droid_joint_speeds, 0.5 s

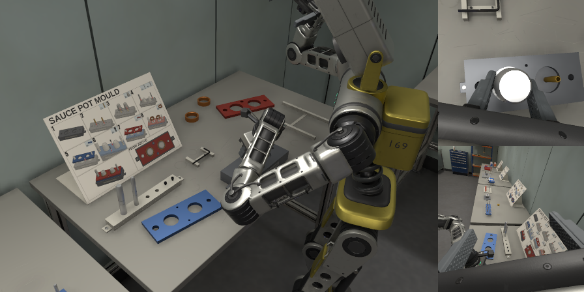R joints 74 35 7 132 -85 95 5, 313 -148 542, 56 82 -16, 79 -46 40, 110. L joints 54 26 -73 129 -141 90 52, 357 -6 109, 39 -31 -86, -62 -79 0, 46. Torso joints 468. Base. Camera 76 1055 944, 28 -75 -60, -94 -35 1

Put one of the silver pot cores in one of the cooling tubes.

[0.00, 0.00, 0.00, 0.00, 0.00, 0.00, 0.00, 0.00, -0.12, 0.04, -0.11, -0.08, -0.18, -0.16, -0.03, 0.68, 0.000, 0.000, 0.000, 0.000]
